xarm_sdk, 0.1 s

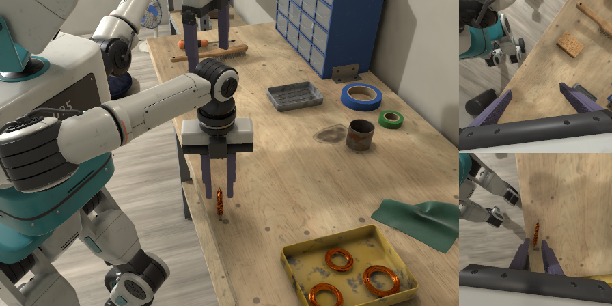R 441 90 55, 0 0 -100, 86 51 0, 32. L 276 344 206, 0 0 -100, 0 100 0, 128. Camera 768 -458 678, -37 68 -63, 88 47 -1
right.set_servo_cartesian([441.3, 90.0, 54.8, -180.0, -0.3, 120.4])
right.set_gripper_position(213)
left.set_servo_cartesian([275.6, 343.6, 205.8, -180.0, 0.1, -179.9])
left.set_gripper_position(850)

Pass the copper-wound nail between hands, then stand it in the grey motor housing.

right.set_servo_cartesian([441.6, 89.1, 31.8, -179.9, -0.3, 120.5])
left.set_servo_cartesian([275.9, 343.5, 205.6, -180.0, 0.0, -179.9])
